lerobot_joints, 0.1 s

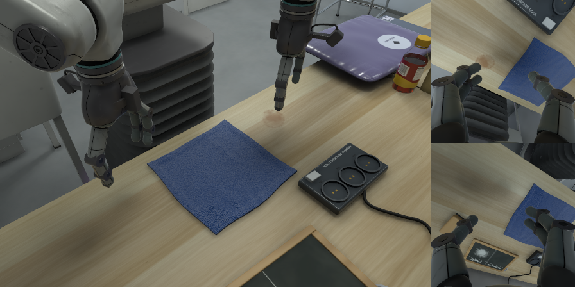R joints -23 134 17 122 -68 53 105, 425 -258 144, 0 0 -100, -49 87 0, 82, tips 0 -53 146, 12 46 147, -12 46 147. L joints 78 36 -70 108 -106 102 6, 460 83 139, 0 0 -100, 49 -87 0, 82, tips 0 54 146, 12 -46 147, -12 -46 147. Torso joints 202. Camera 808 -378 517, -57 45 -69, 63 77 -2
{"right_j1.pos": -23.2, "right_j2.pos": 134.1, "right_j3.pos": 17.2, "right_j4.pos": 122.1, "right_j5.pos": -67.6, "right_j6.pos": 52.6, "right_j7.pos": 105.3, "right_grip.pos": 65, "right_thumb_x.pos": 0.0, "right_thumb_y.pos": -53.4, "right_thumb_z.pos": 145.6, "right_index_x.pos": 11.5, "right_index_y.pos": 45.7, "right_index_z.pos": 146.5, "right_middle_x.pos": -11.5, "right_middle_y.pos": 45.7, "right_middle_z.pos": 146.5, "left_j1.pos": 78.0, "left_j2.pos": 36.1, "left_j3.pos": -69.7, "left_j4.pos": 107.7, "left_j5.pos": -105.5, "left_j6.pos": 101.5, "left_j7.pos": 5.9, "left_grip.pos": 65, "left_thumb_x.pos": 0.0, "left_thumb_y.pos": 53.6, "left_thumb_z.pos": 146.0, "left_index_x.pos": 11.5, "left_index_y.pos": -45.6, "left_index_z.pos": 146.9, "left_middle_x.pos": -11.5, "left_middle_y.pos": -45.6, "left_middle_z.pos": 146.9, "t1.pos": 201.8}

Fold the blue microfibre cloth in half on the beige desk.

{"right_j1.pos": -26.7, "right_j2.pos": 133.8, "right_j3.pos": 20.7, "right_j4.pos": 123.7, "right_j5.pos": -70.9, "right_j6.pos": 52.6, "right_j7.pos": 100.7, "right_grip.pos": 52, "right_thumb_x.pos": 0.0, "right_thumb_y.pos": -45.4, "right_thumb_z.pos": 145.6, "right_index_x.pos": 11.5, "right_index_y.pos": 33.7, "right_index_z.pos": 146.5, "right_middle_x.pos": -11.5, "right_middle_y.pos": 33.7, "right_middle_z.pos": 146.5, "left_j1.pos": 76.3, "left_j2.pos": 34.5, "left_j3.pos": -70.0, "left_j4.pos": 109.5, "left_j5.pos": -107.0, "left_j6.pos": 101.7, "left_j7.pos": 18.3, "left_grip.pos": 52, "left_thumb_x.pos": 0.0, "left_thumb_y.pos": 45.6, "left_thumb_z.pos": 146.0, "left_index_x.pos": 11.5, "left_index_y.pos": -33.6, "left_index_z.pos": 146.9, "left_middle_x.pos": -11.5, "left_middle_y.pos": -33.6, "left_middle_z.pos": 146.9, "t1.pos": 202.2}
